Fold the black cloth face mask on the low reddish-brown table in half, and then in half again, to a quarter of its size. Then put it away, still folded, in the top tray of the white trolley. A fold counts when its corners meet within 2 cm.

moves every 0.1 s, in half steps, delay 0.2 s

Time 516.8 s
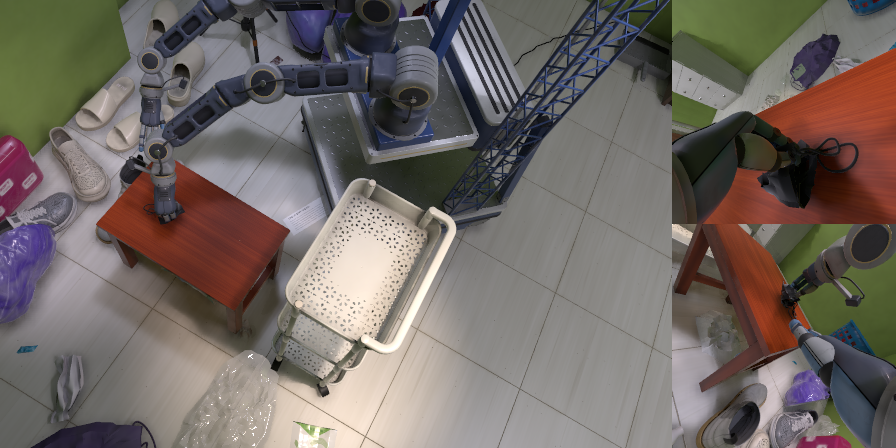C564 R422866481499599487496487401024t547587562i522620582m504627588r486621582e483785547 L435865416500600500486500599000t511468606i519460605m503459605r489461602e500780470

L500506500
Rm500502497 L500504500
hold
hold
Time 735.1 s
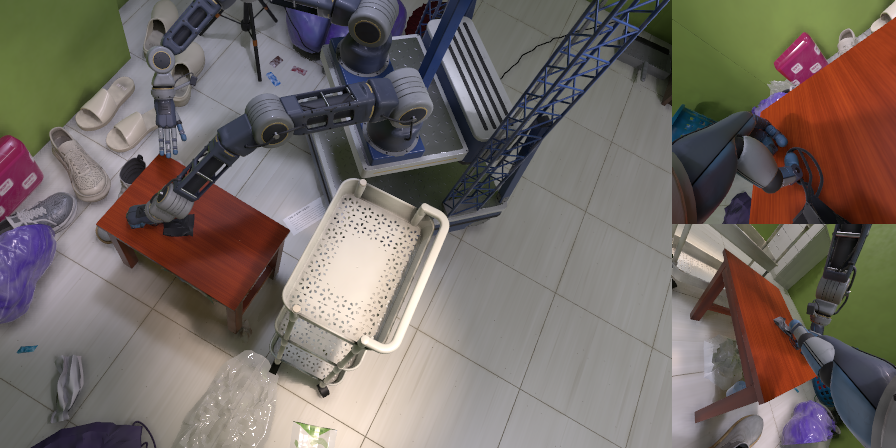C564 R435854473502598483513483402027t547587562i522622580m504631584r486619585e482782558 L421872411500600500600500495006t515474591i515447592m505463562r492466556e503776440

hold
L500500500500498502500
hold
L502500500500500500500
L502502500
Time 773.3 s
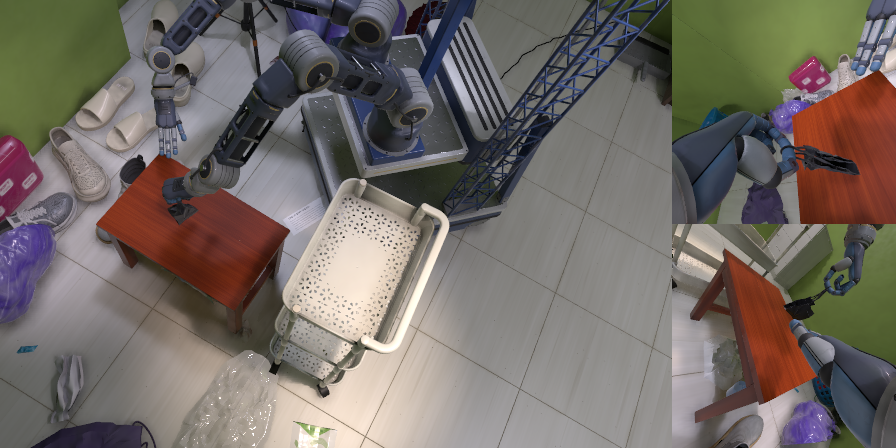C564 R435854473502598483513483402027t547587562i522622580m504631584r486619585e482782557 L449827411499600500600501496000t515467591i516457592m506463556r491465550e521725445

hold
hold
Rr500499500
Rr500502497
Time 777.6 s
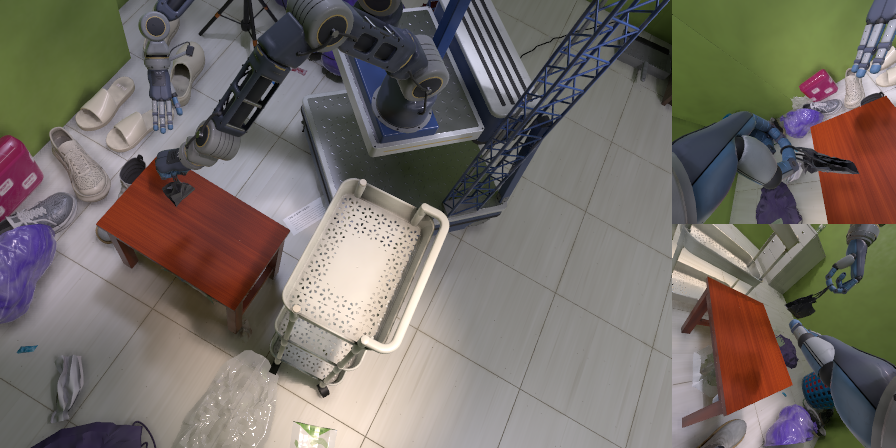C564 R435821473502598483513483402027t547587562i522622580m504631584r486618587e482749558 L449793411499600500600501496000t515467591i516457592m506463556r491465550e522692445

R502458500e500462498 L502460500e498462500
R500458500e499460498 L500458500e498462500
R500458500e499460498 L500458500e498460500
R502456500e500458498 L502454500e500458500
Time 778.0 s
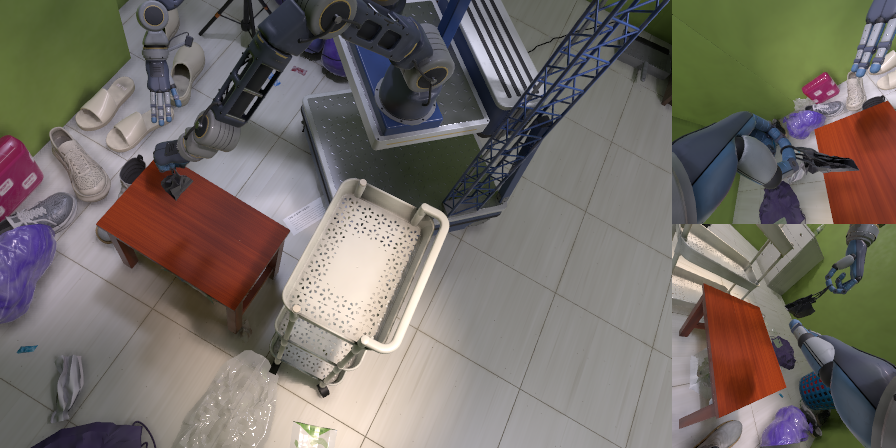C564 R435812473502598483513483402027t547587562i522622580m504631584r486619586e482740558 L449785411499600500600501496000t515467591i516457592m506463556r491465550e522684445

R502458500e500460500 L502456500e500460500
R502458500e500462500 L502458500e500462500
R502458500e500464500 L502460500e498462500
R502456500e500462498 L502458500e498460500
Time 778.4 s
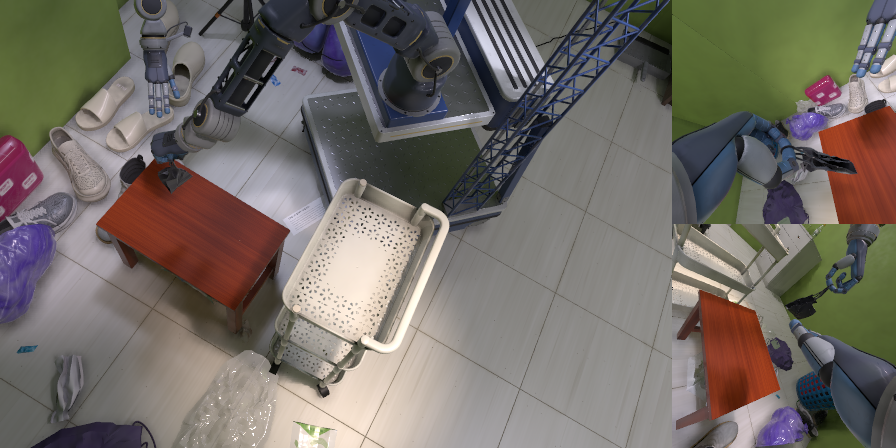C564 R435803473502598483513483402027t547587562i522622580m504631584r486619585e482731558 L449775411499600500600501496000t515467591i516457592m506463556r491465550e522674445

R500458500e499460498 L502458500e498460500
R500462500e499462498 L502460500e498462500
R502468500e499468498 L502468500e495466497
R502478500e499480498 L502478500e495478497
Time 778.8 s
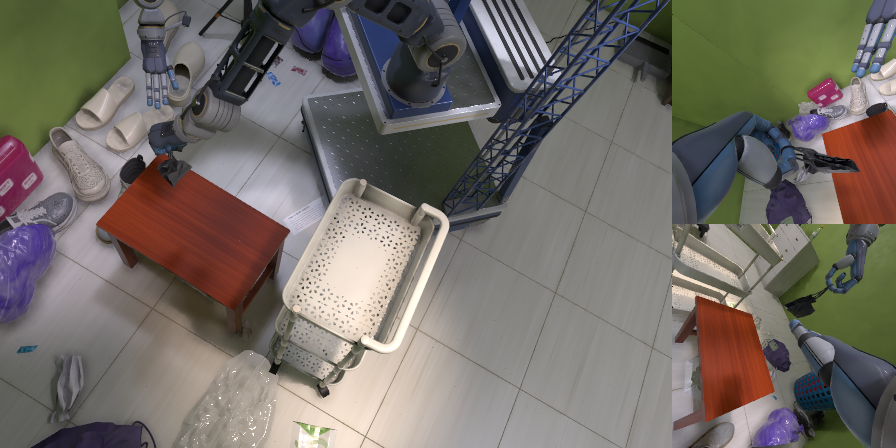C564 R435794473502598483513483402027t547587562i522622580m504631584r486619585e482722558 L449767411499600500600501496000t515467591i516457592m506463556r491465550e522665445

R502488500 Le499490498
hold
hold
hold
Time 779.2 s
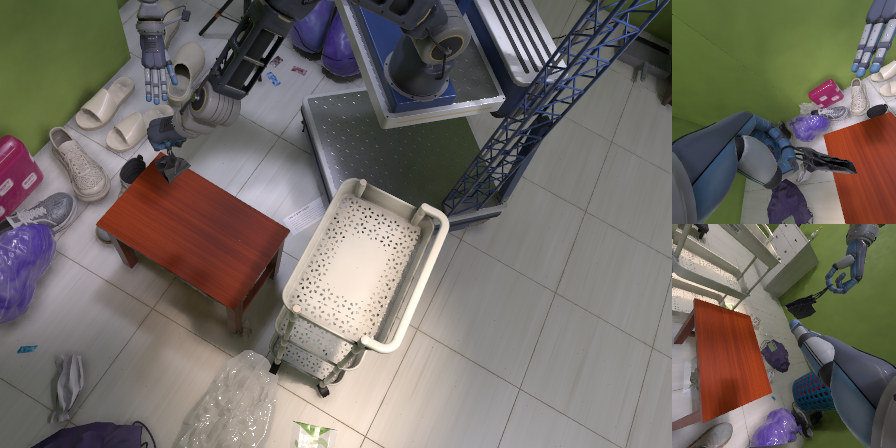C564 R435792473502598483513483402027t547587562i522622580m504631584r486619585e482719558 L449764411499600500600501496000t515467591i516457592m506463556r491465550e521662444

hold
L520490494500492500500
L541484485500482500500
L557480477500472498500
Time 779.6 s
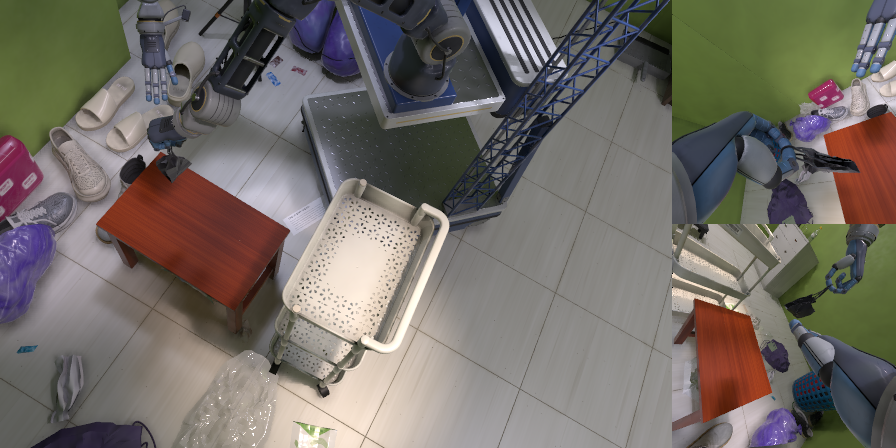C564 R435792473502598483513483402027t547587562i522622580m504631584r486619585e482719558 L450764410499600500600501499000t515467591i516457592m506463556r491465550e522661444

Rr500499500 L568478473500468498500
Rr500502497 L573476472502466499500
L573478472502466499500
L573478472500466498500
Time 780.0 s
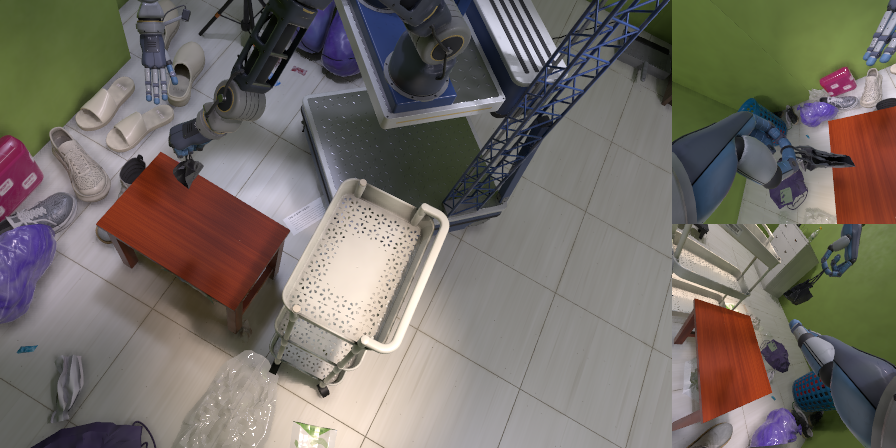C564 R435792473502598483513483402027t547587562i522622580m504631584r486618587e482719558 L464759405500600501598500522000t515467591i516457592m506463556r491465550e530653445

L574476473500466498500
L574476475500466498500
L573478472500466498500
L573478472500466498500
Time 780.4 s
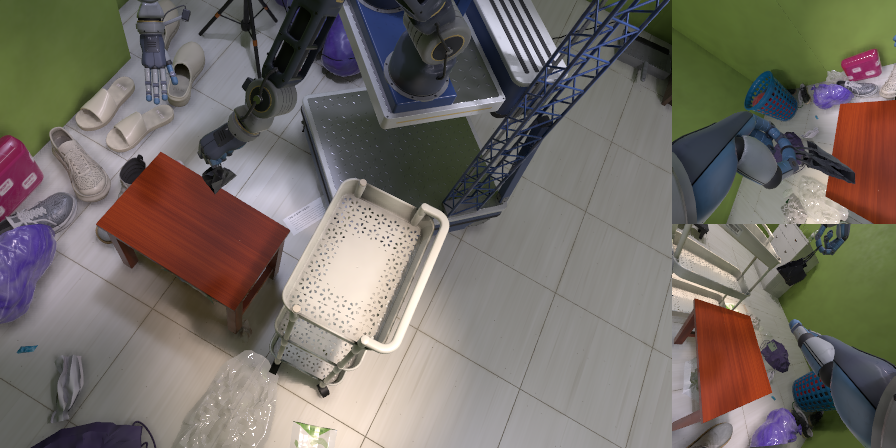C564 R435792473502598483513483402027t547587562i522622580m504631584r486619586e482719558 L480755399501600502589499546000t515467591i516457592m506463556r491465550e538646447

L574478473502466499500
L574478473502466499500
L573478472500464498500
L573478472500464498500
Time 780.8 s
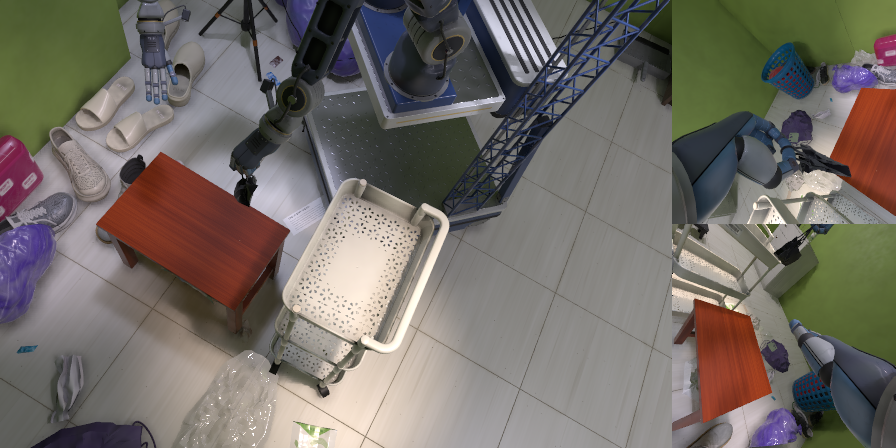C564 R435792473502598483513483402027t547587562i522622580m504631584r486619585e482719558 L496750392501600503574497568000t515467591i516457592m506463556r491465550e546640449

L573480472500466498500
L572484474500468498500
L569490478500470498500
L567494479500470500500
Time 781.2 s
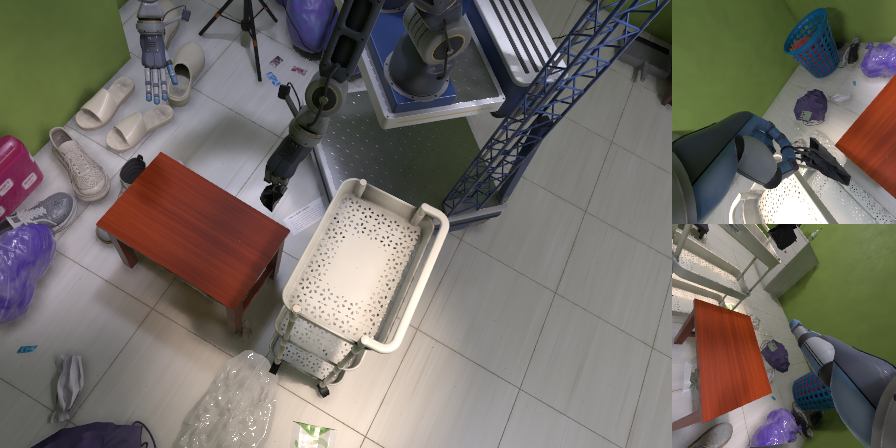C564 R435792473502598483513483402027t547587562i522622580m504631584r486619585e482719558 L512746386501600504553496585000t515467591i517457592m506463556r491465550e553636450

L564498481502470500500
L564498481502472499500
L567500479500470498500
L565500479500472498500
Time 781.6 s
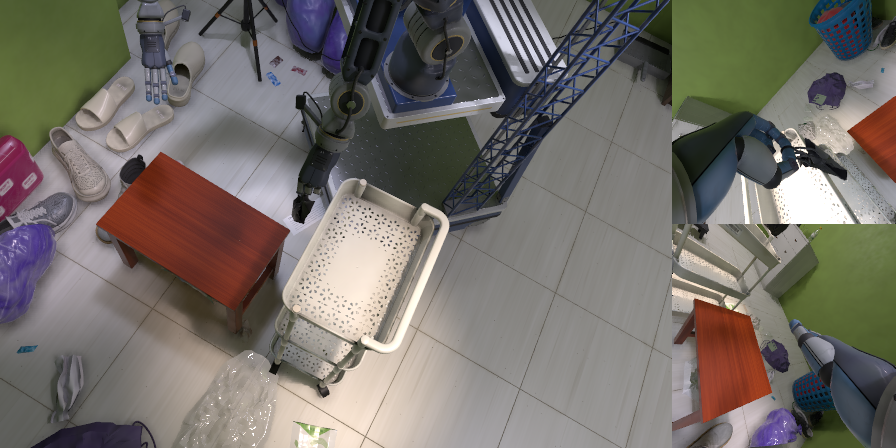C564 R435792473502598483513483402027t547587562i522622580m504631584r486619585e482719558 L526746382500600506533495594000t515467591i517457592m506463556r491465550e555635451

L564500481500472498500
L566500481500470498500
L562502480500472498500
Rr500499500 L560504482500476500500
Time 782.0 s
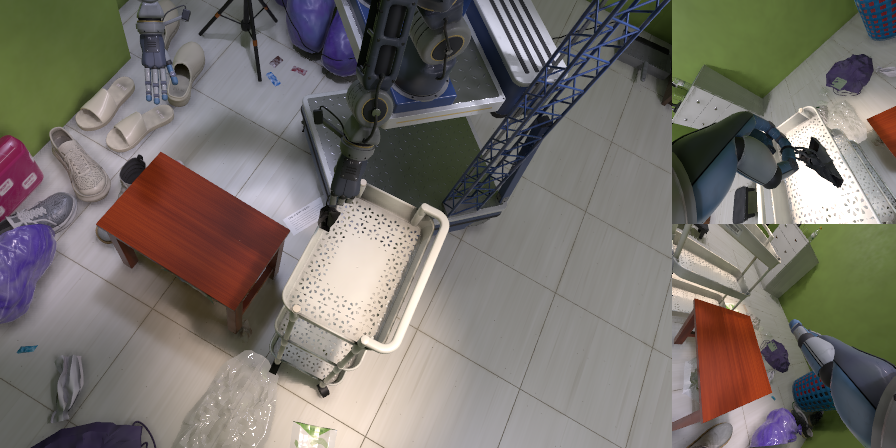C564 R435792473502598483513483402027t547587562i522622580m504631584r486619585e482719558 L540746377500600506511494599000t515467591i517457592m506463556r491465550e555635451

Rr500502497 L556508483500480500500
L549510485500488498500
L545510486500492498500
L542512488500494500500
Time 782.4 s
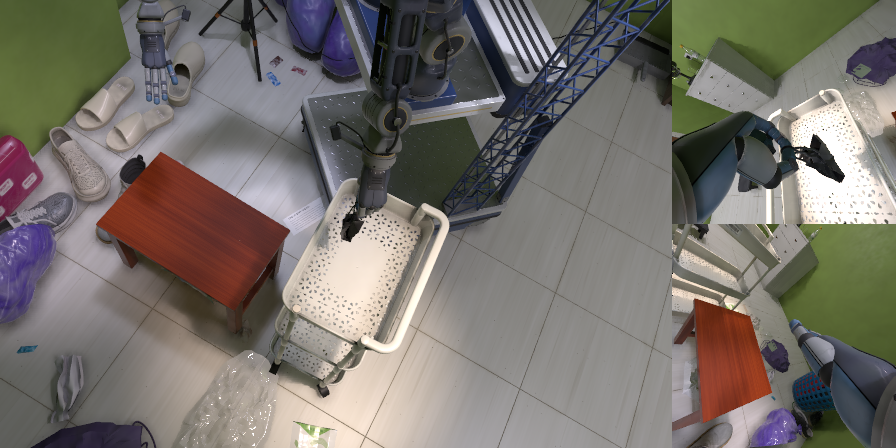C564 R435792473502598483513483402027t547587562i522622580m504631584r486618586e482719558 L552748373500600506496494600000t515467591i517457592m506463556r491465550e554637447

L542514489500494500500
L540516489500494500500e483516477
L536520488500494500500e475520475
L529524491e469526474
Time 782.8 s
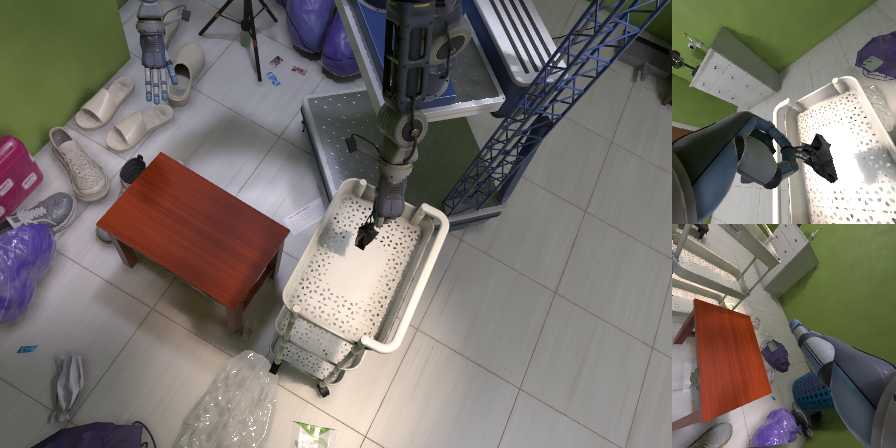C564 R435792473502598483513483402027t547587562i522622580m504631584r486619585e482719558 L561751371499600507491493599000t515467591i517457592m506463556r491465550e552639442

L520528494500498500500
L511532498
L506534499
L504534501
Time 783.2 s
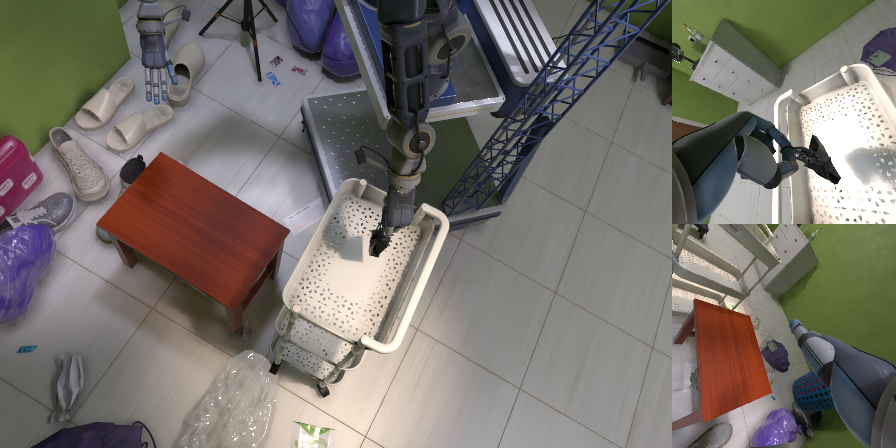C564 R435792473502598483513483402027t547587562i522622580m504631584r486619585e482719558 L565758369499600507489493599000t515467591i517457592m506463556r491465550e545645437

L502532500
L500526500
L502518500
L502508500
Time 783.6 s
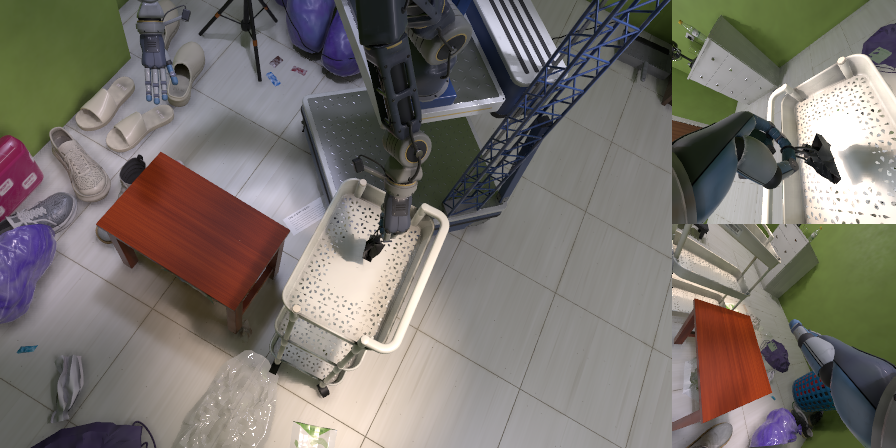C564 R435792473502598483513483402027t547587562i522622580m504631584r486619585e482719558 L565765369499600507489493599000t515467591i517457592m506463556r491465550e538652432

L502502500
hold
hold
hold
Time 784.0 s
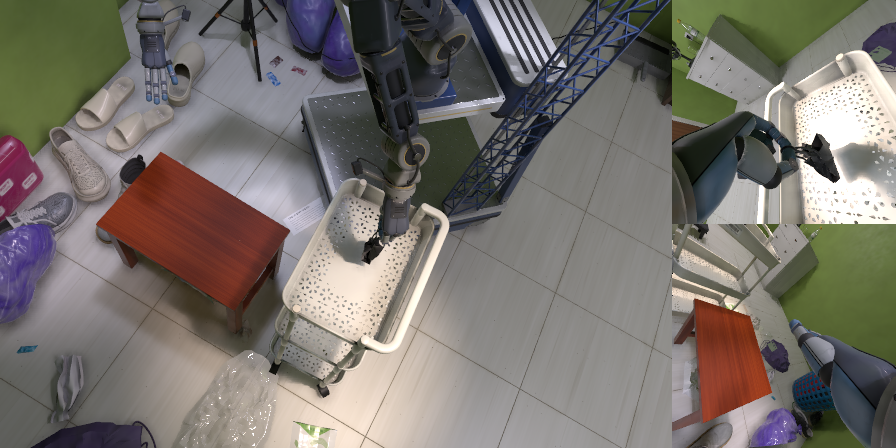C564 R435792473502598483513483402027t547587562i522622580m504631584r486619585e482719558 L566766369499600507489493599000t515467591i517457592m506463556r491465550e537654431

hold
Rr500499500
Rr499502497
hold
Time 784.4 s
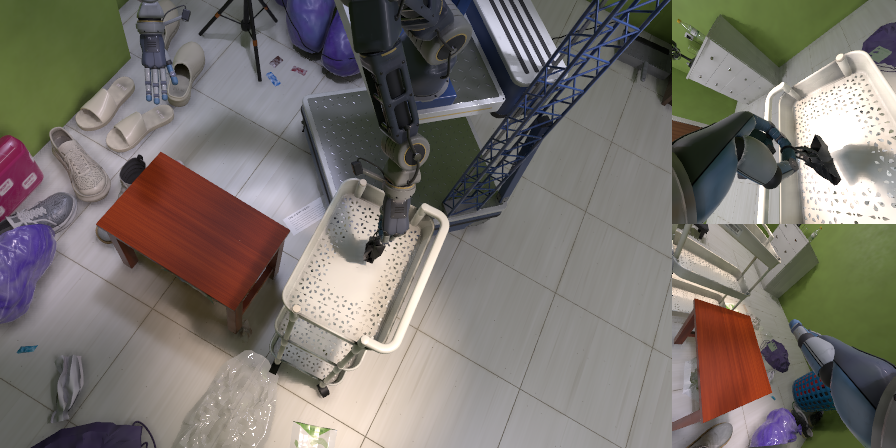C564 R435792473502598483513483402027t547587562i522622580m504631584r486619586e482719558 L566766369499600507489493599000t515467591i517457592m506463556r491465550e537654431

hold
hold
Rr500503496
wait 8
Rr500499500
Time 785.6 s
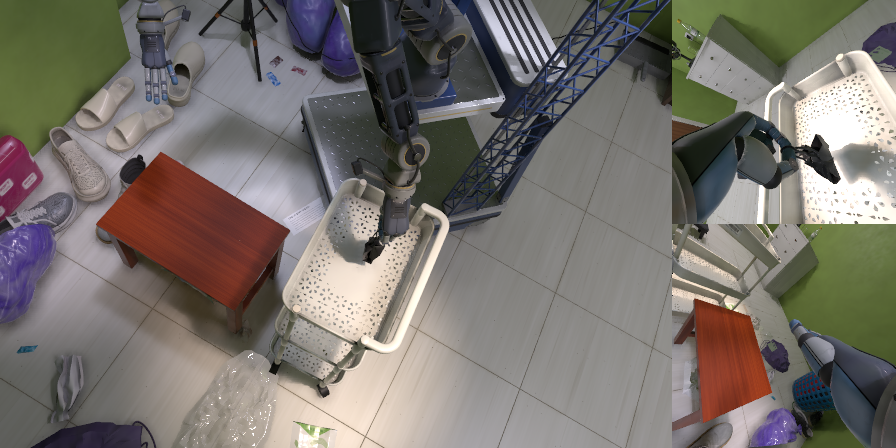C564 R435792473502598483513483402027t547587562i522622580m504631584r485619585e482719558 L566766369499600507489493599000t515467591i517457592m506463556r491465550e537654431

Rr500502497
hold
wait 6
L502500500500490500500
L501500502500480500500
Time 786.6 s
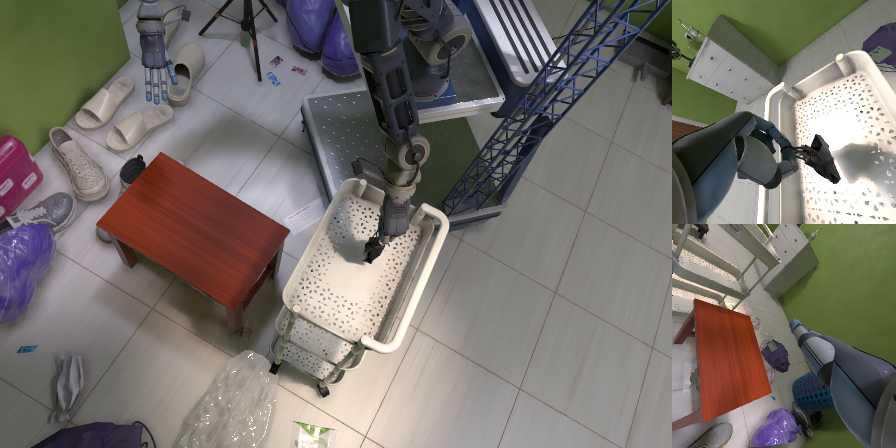C564 R435792473502598483513483402027t547587562i522622580m504631584r486619585e482719558 L566766369499600507489493599000t515467591i517457592m506463556r491465550e537654431

L501498502498472500500
L500498500498466500500
L502500500499462498500
L501500502499462498500
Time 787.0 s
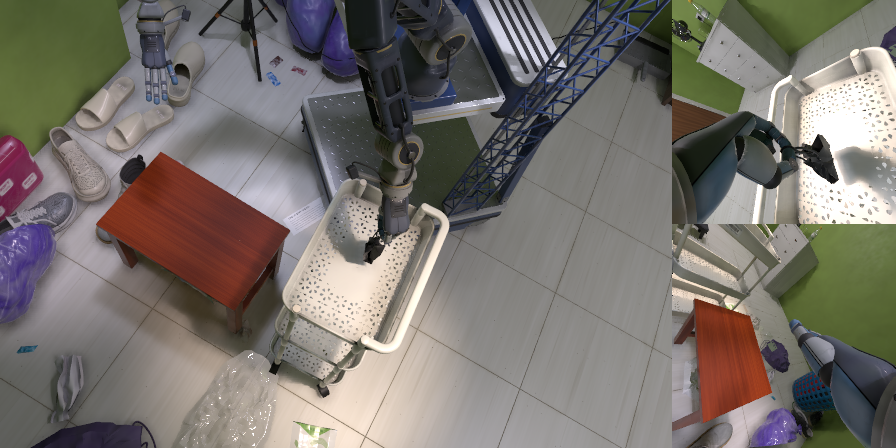C564 R435792473502598483513483402027t547587562i522622580m504631584r486619585e482719558 L566767369498600506469494595000t515467591i517457592m506463556r491465550e535654433

L501500502499464498500
L502500500499464498500
L501500502498462500500
L500500502498462500500
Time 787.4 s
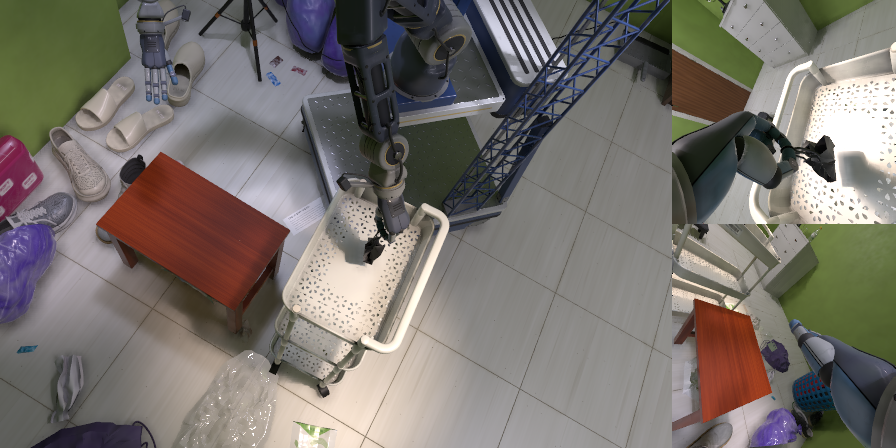C564 R435792473502598483513483402027t547587562i522622580m504631584r486619585e482719558 L566767369499600504444496583000t515467591i517457592m506463556r491465550e532655435

L501500502499464498500
L502500500499464498500
L502500500498462500500e500506490
L502500500498462500500
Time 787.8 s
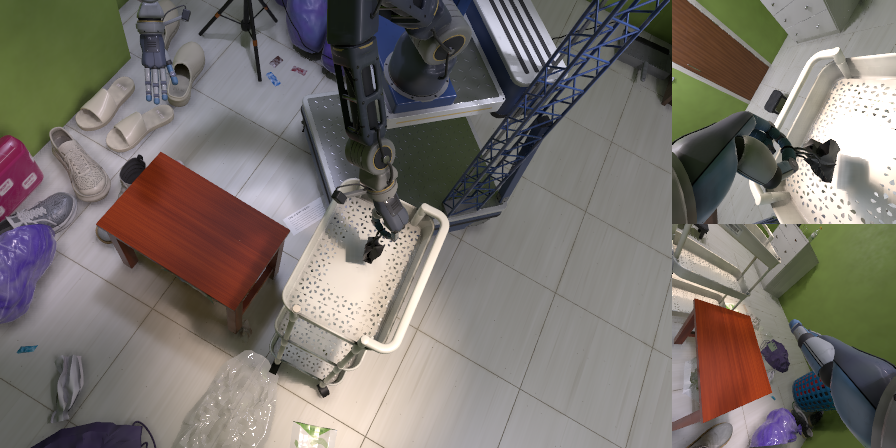C564 R435792473502598483513483402027t547587562i522622580m504631584r486619585e482719558 L566767370499600502423498563000t515467591i517457592m506463556r491465550e530657435

L502498500499464498500
L501500502500464498500
Rr500499500 L501500502500462500500
Rr500502497 L502500500498464500500
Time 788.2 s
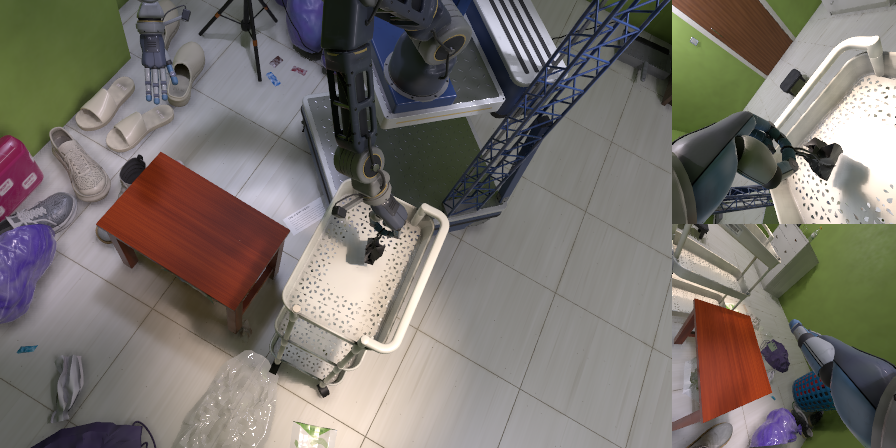C564 R435792473502598483513483402027t547587562i522622580m504631584r486619585e482719558 L566767370499600501408499539000t515467591i517457592m506463556r491465550e530659433

L502500500498472500500
L502500500500480500500
L501498502500488500500
L500498500
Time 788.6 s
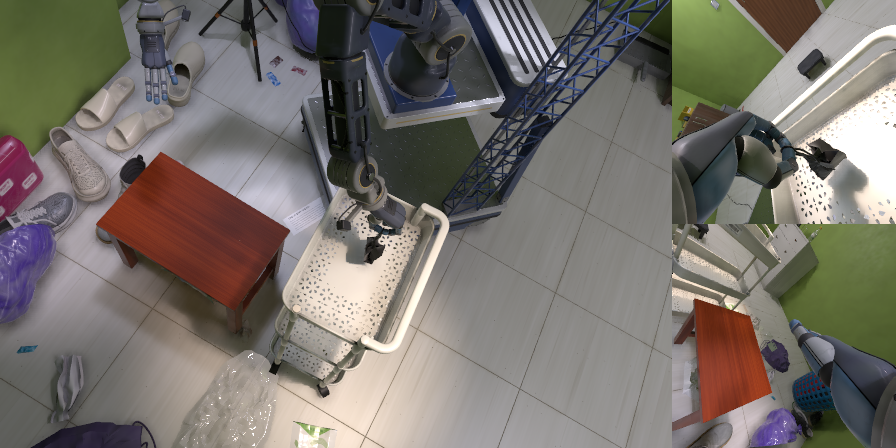C564 R435792473502598483513483402027t547587562i522622580m504631584r486619586e482719558 L566768370499600500402499517000t515467591i517457592m506463556r491465550e529661431

hold
hold
hold
hold
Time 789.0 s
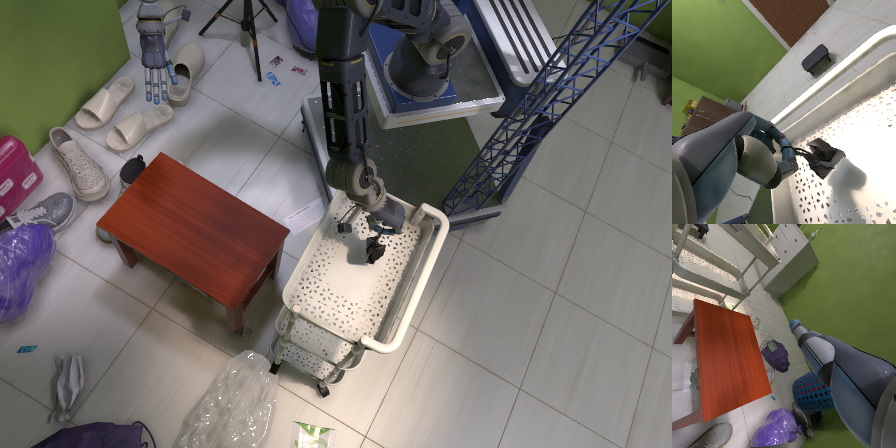C564 R435792473502598483513483402027t547587562i522622580m504631584r486619585e482719558 L565768370500600500401500516000t515467591i517457592m506463556r491465550e529661431

hold
hold
hold
hold
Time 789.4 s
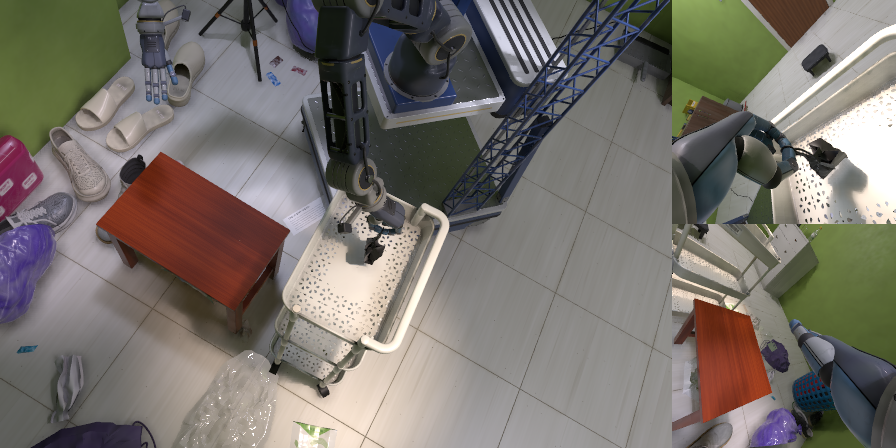C564 R435792473502598483513483402027t547587562i522622580m504631584r486619585e482719558 L566768370500600500401500516000t515467591i517457592m506463556r491465550e529661431

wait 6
L502498499500510500500
L503498495500520500500
Rr500499500 L502498490500528500500
Rr499502497 L503498488500534500500
L503498488498536500500
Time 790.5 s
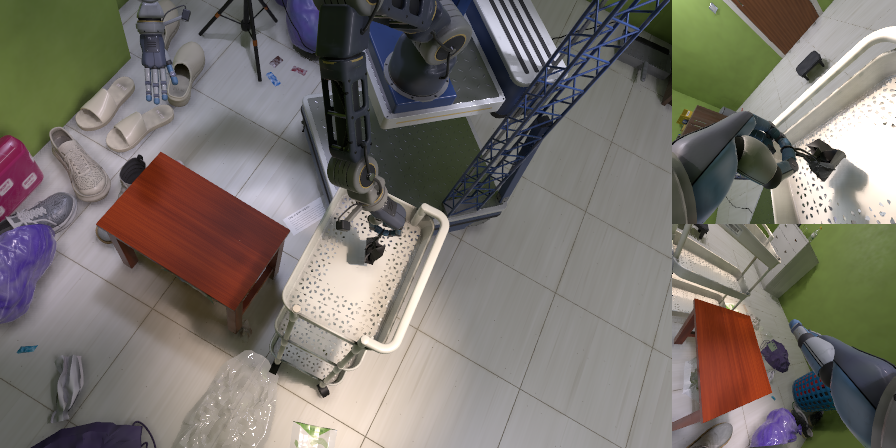C564 R435792473502598483513483402027t547587562i522622580m504631584r486619586e482719558 L566767368500600500404500529000t515467591i517457592m506463556r491465550e529661431

L503496488498538500500
Rr500503496 L503496488500538500500
Rr500503496 L503498488500536500500
L503498486500536500500
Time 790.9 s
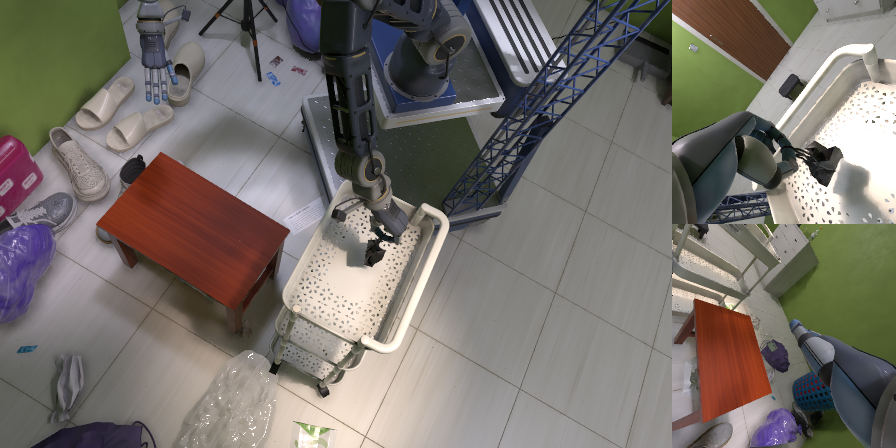C564 R435792473502598483513483402027t547587562i522622580m504631584r485619586e482719558 L566767366500600500416500555000t515467591i517457592m506463556r491465550e530659433

L505498487500536500500
L505498489500536502500
L503498488500538502500
L503498488500538500500
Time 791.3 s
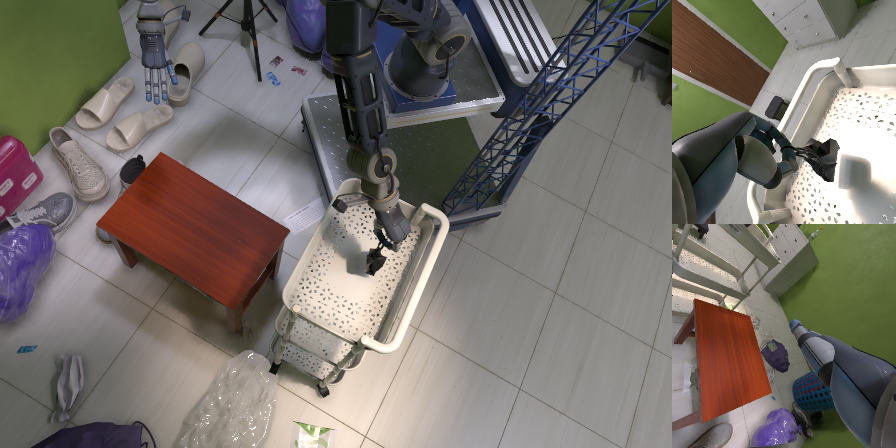C564 R435792473502598483513483402027t547587562i522622580m504631584r485619585e482719558 L567767363500600500435500576000t515467591i517457592m506463556r491465550e531659432

L505498489500536500500
L505498487500536500500
L505498487500536500500e501508486
L503498488500536502500e499510485
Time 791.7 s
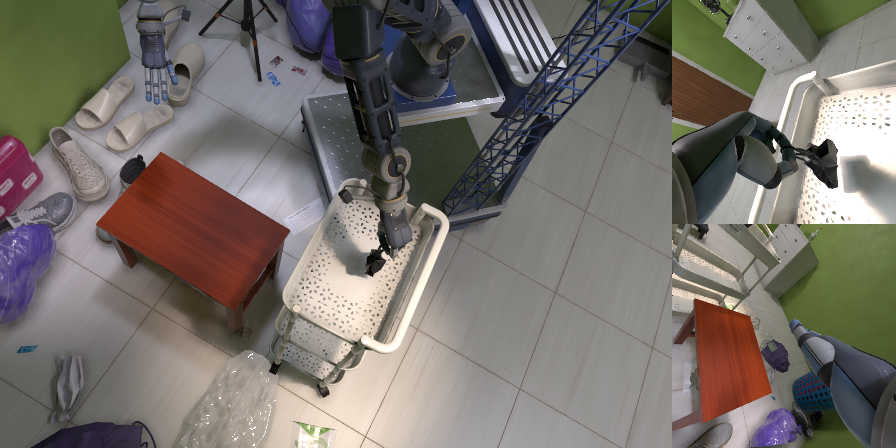C564 R435792473502598483513483402027t547587562i522622580m504631584r485619585e482719558 L567767360500600500459500591000t515467591i517457592m506463556r491465550e532658430

L503500488500538502500e507508481
Rr500499500 L505500487498538500500e512506476
Rr500502497 L505500489500536500500e514504475
Rr500503496 L505498489500536500500
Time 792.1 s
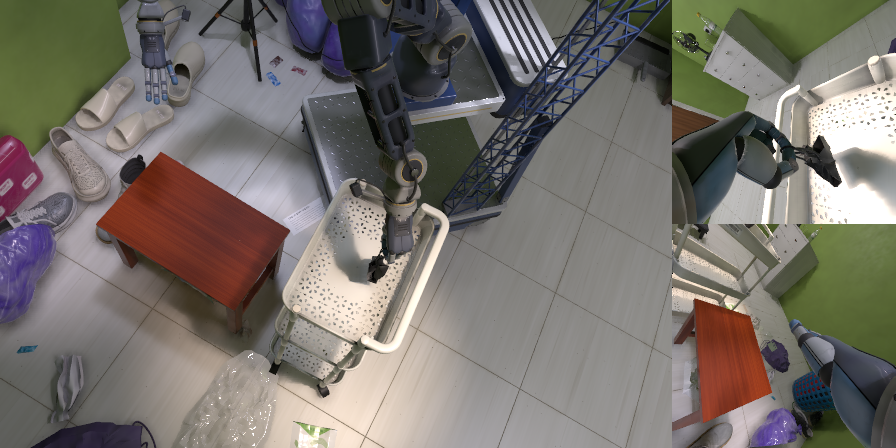C564 R435792473502598483513483402027t547587562i522622580m504631584r485619586e482719558 L568767357500600500486500599000t515467591i517457592m506463556r491465550e534660426

L505500487500536502500
L505500487500538502500
L507500489500538500500
L505500489500536500500e519510474
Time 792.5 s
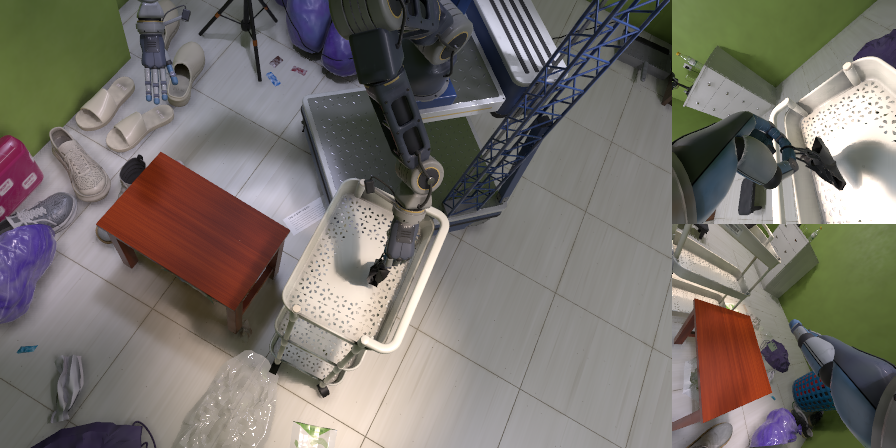C564 R435792473502598483513483402027t547587562i522622580m504631584r486619585e482719558 L568767354500600500514500599000t515467591i517457592m506463556r491465550e538661420

L505500489500534500500e516510475
L504498491500528500500e518508478
L504498493500522502500e514504483
hold
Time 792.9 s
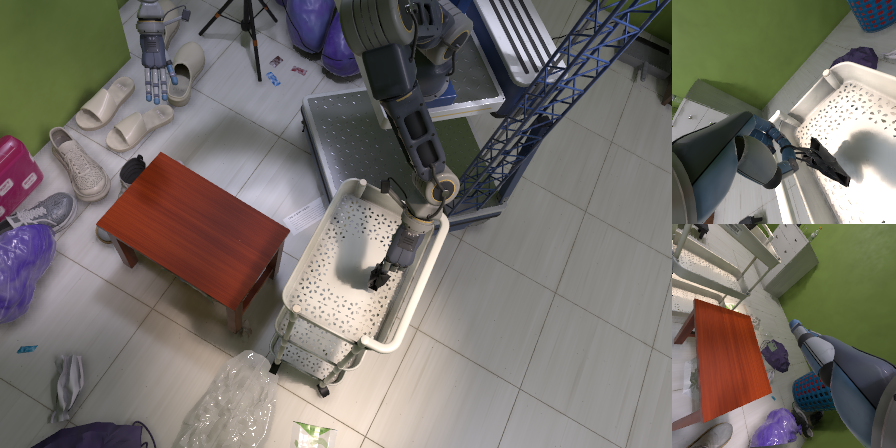C564 R435792473502598483513483402027t547587562i522622580m504631584r486619585e482719558 L569767352501600500539500592000t515467591i517457592m506463556r491465550e542663414

hold
L502498500500500500500
hold
Rr500499500
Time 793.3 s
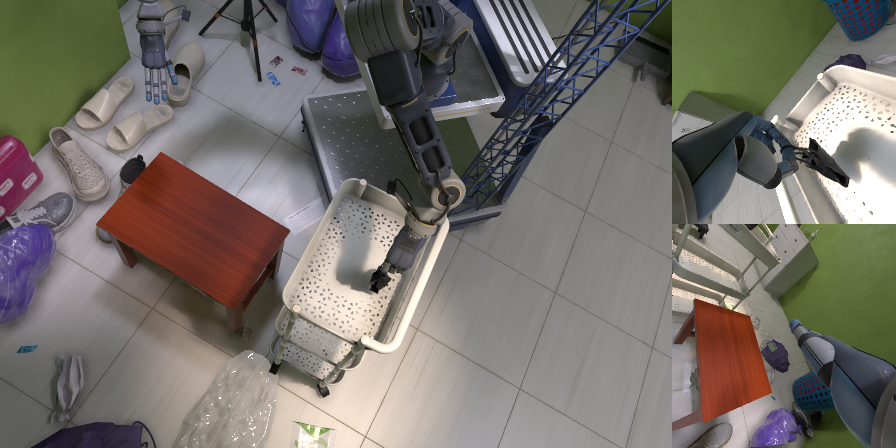C564 R435792473502598483513483402027t547587562i522622580m504631584r486619585e482719558 L569768351500600500544500590000t515467591i517457592m506463556r491465550e543663413

Rr500502497
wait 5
L500504502
L498512501
L496518501
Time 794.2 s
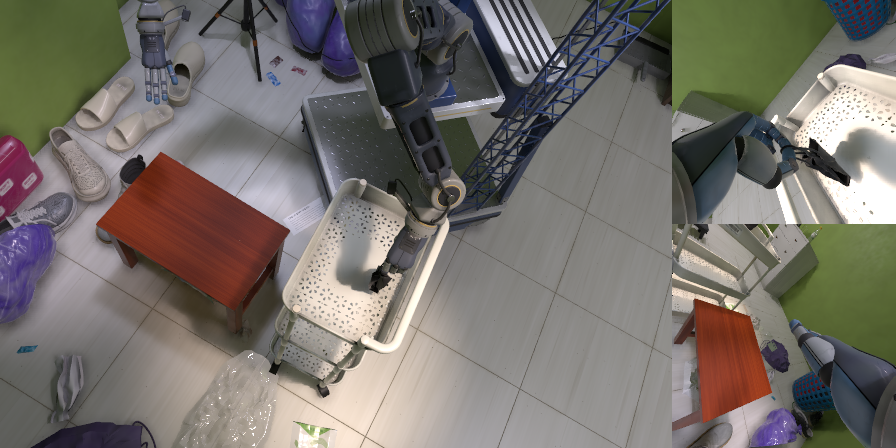C564 R435792473502598483513483402027t547587562i522622580m504631584r486619585e482719558 L569768351500600500543500590000t515467591i517457592m506463556r491465550e543664413

L495518503
L488516507
L483516510
L479512511
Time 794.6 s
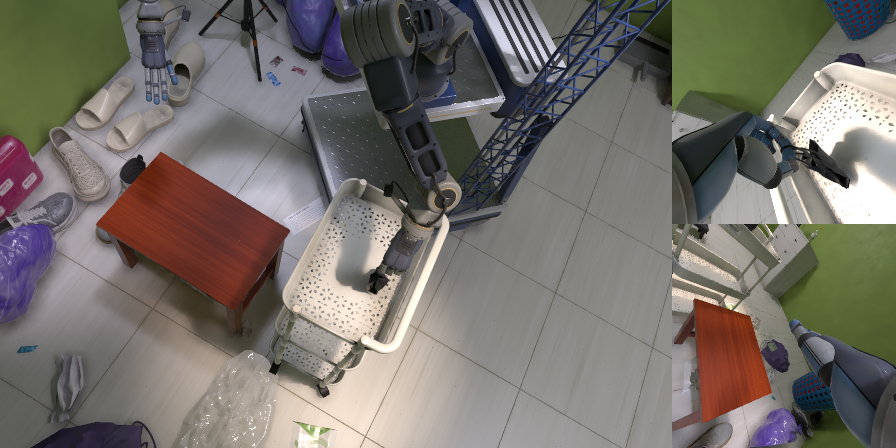C564 R435792473502598483513483402027t547587562i522622580m504631584r486619585e482719558 L568772352500600500543500590000t515467591i517457592m506463556r491465550e541666412

L477508511
L477508511
L478510513
L478510513
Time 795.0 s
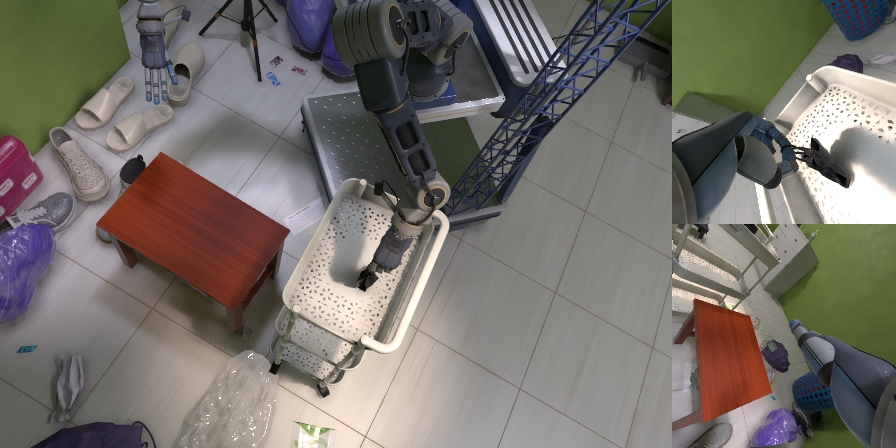C564 R435792473502598483513483402027t547587562i522622580m504631584r486619585e482719558 L563774354500600500543500590000t515467591i517457592m506463556r491465550e538668413

L476510513e479510511
L479510511e479512511
L479510511e481510510
L478512513e483508510
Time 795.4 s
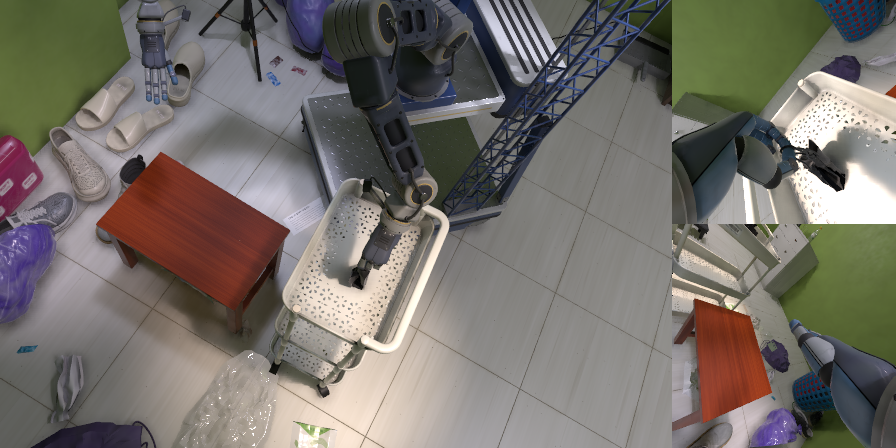C564 R435792473502598483513483402027t547587562i522622580m504631584r486619585e482719558 L558777357500600500543500590000t515467591i517457592m506463556r491465550e533670416

Rr500499500 L479510511e483510510
Rr500502497 L483508510
L490506508
L495504505
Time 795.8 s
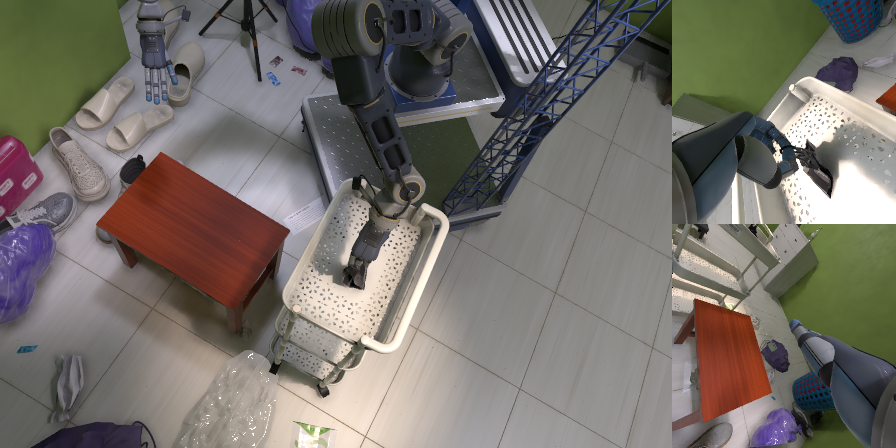C564 R435792473502598483513483402027t547587562i522622580m504631584r486618587e482719558 L553780359500600500543500590000t515467591i517457592m506463556r491465550e530671418

hold
Rr499503496
hold
hold
